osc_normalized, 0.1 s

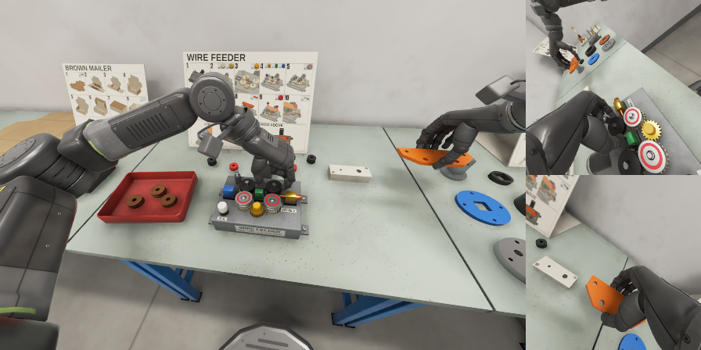R 545 -323 118, -1 9 -100, 100 5 0, 47, tips 15 16 124, 21 78 125, 4 78 125, -13 77 122, -27 74 109. L 445 31 79, 0 0 -100, -3 100 0, 21, tips 15 -22 124, 15 -70 125, 6 -45 62, -10 -43 56, -22 -42 50. Base. Head 8 35. Camera 170 11 395, 69 11 -71, 14 -99 -3

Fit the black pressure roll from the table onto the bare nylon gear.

[0.000, 0.000, 0.000, 0.000, 0.000, 0.000, 0.34, 0.000, 0.000, 0.000, 0.000, 0.000, 0.000, 0.000, 0.000, 0.000, 0.000, 0.000, 0.000, 0.000, 0.000, 0.000, 0.001, -0.001, -0.005, 0.000, 0.000, 0.000, 0.86, -0.006, 0.056, 0.006, -0.006, -0.037, 0.006, 0.000, 0.000, 0.000, 0.000, 0.000, 0.000, 0.000, 0.000, 0.000, 0.000, 0.000, 0.000, 0.000, 0.000]
